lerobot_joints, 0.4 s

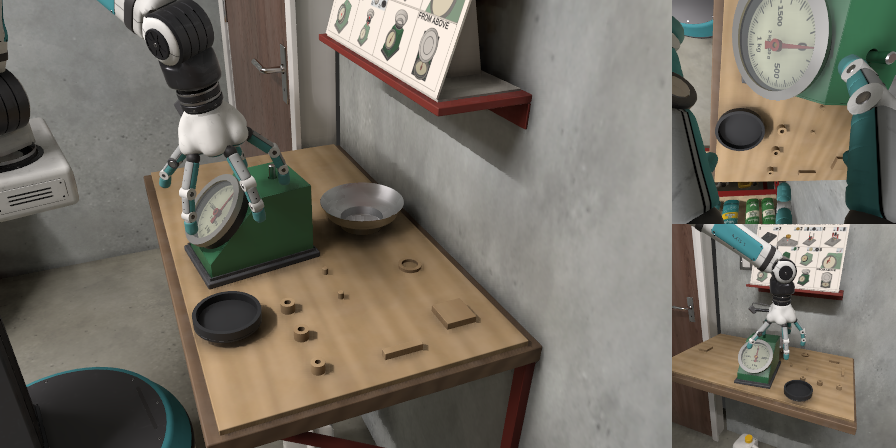R joints 61 14 105 12 56 -17, 348 -431 187, 20 1 -98, 62 -77 12, 158, tips 0 -119 127, 86 -28 146, 47 64 147, -47 65 147, -85 -27 147. Torso joints 635. Base. Camera 55 -1219 604, 45 74 -50, 85 -52 -1
{"j1.pos": 61.3, "j2.pos": 13.5, "j3.pos": 105.5, "j4.pos": 12.5, "j5.pos": 56.3, "j6.pos": -17.1, "grip.pos": 100, "thumb_x.pos": 0.0, "thumb_y.pos": -119.0, "thumb_z.pos": 126.7, "index_x.pos": 85.5, "index_y.pos": -27.8, "index_z.pos": 146.5, "middle_x.pos": 46.6, "middle_y.pos": 64.3, "middle_z.pos": 146.6, "ring_x.pos": -46.9, "ring_y.pos": 64.7, "ring_z.pos": 146.6, "little_x.pos": -84.9, "little_y.pos": -27.3, "little_z.pos": 146.6, "t1.pos": 634.6, "forward.pos": 0.0, "left.pos": 0.0, "turn_left.pos": 0.0}

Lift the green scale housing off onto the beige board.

{"j1.pos": 49.4, "j2.pos": 14.1, "j3.pos": 102.8, "j4.pos": 3.8, "j5.pos": 60.4, "j6.pos": 26.4, "grip.pos": 100, "thumb_x.pos": 0.0, "thumb_y.pos": -120.0, "thumb_z.pos": 126.4, "index_x.pos": 85.8, "index_y.pos": -27.6, "index_z.pos": 146.5, "middle_x.pos": 46.7, "middle_y.pos": 64.3, "middle_z.pos": 146.6, "ring_x.pos": -46.6, "ring_y.pos": 64.5, "ring_z.pos": 146.6, "little_x.pos": -85.0, "little_y.pos": -27.6, "little_z.pos": 146.6, "t1.pos": 634.6, "forward.pos": 0.0, "left.pos": 0.1, "turn_left.pos": 0.0}
